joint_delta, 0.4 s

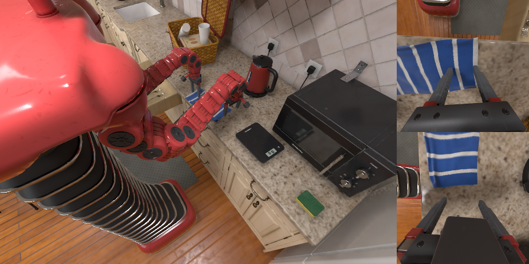R joints 21 15 -27 14 -28 -34 -79, 648 4 1020, 11 18 -98, 99 0 11, 80. L joints -21 11 29 15 47 -35 3, 588 292 970, 0 0 -100, -14 99 0, 50. Torso joints 886. Camera 119 -519 1811, 29 51 -81, 84 -54 -4

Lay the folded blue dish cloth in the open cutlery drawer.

L498499497498495504498500
